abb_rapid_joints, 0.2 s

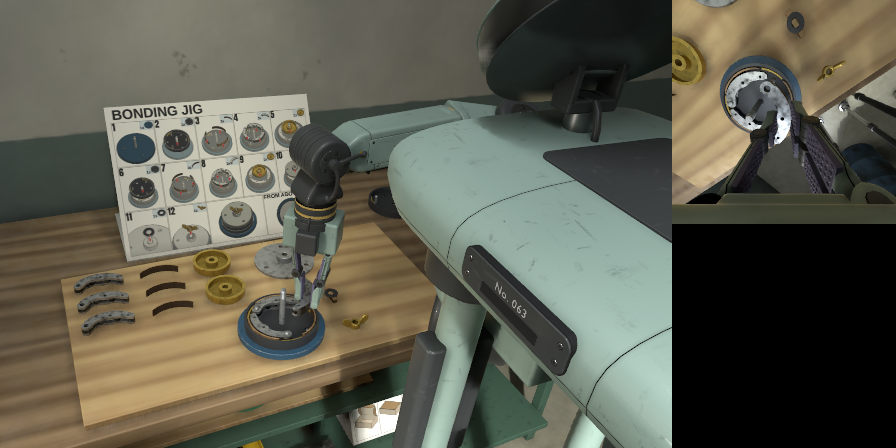R joints 45 109 -66 140 -60 89 135, 458 147 111, 0 0 -100, -59 -81 0, 16. Torso joints 611. Base. Camera -271 462 726, 77 -37 -52, -39 -92 8
MoveAbsJ [45.1,109.3,-66.0,140.3,-59.7,89.3,135.4], vmax, fine, tool0;
g_MoveTo 16.3;
Set_torso [610.6];
Set_base [0.0,0.0,0.0];

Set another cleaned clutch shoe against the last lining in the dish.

MoveAbsJ [44.8,108.3,-70.2,142.2,-63.4,86.8,136.1], vmax, fine, tool0;
g_MoveTo 0.0;
Set_base [-0.1,0.1,0.0];
